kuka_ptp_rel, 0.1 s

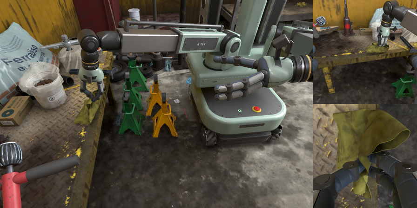R joints 66 104 217 -5 -93 -157, 303 -784 528, 0 -20 -98, 0 98 -20, 0, tips 0 -6 146, 12 6 148, -12 5 147. L joints -29 106 244 76 -81 19, 540 -370 759, -27 -95 -18, -96 28 0, 126, tips 0 75 145, 12 -74 147, -12 -74 147. Torso joints 106. Camera 916 -546 1024, -73 3 -68, 8 100 -4

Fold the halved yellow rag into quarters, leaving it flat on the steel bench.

R: PTP_REL {A1 0.25, A2 -0.09, A3 6.5, A4 0.50, A5 -0.91, A6 -0.21}
R: GRIP(0.3)
